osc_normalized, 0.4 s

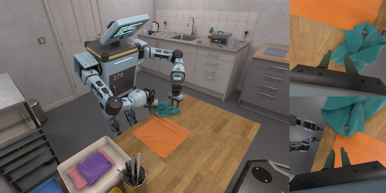R 335 71 836, 1 17 -99, 83 55 11, 19. L 434 246 847, -1 0 -100, -100 -2 1, 41. Base. Camera 1026 -685 1651, -60 59 -54, 72 69 -4

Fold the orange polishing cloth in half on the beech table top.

[0.319, -0.420, 0.055, -0.060, 0.027, -0.265, 0.51, 0.278, -0.262, -0.017, 0.003, 0.014, -0.049, 0.18, 0.000, 0.000, 0.000]
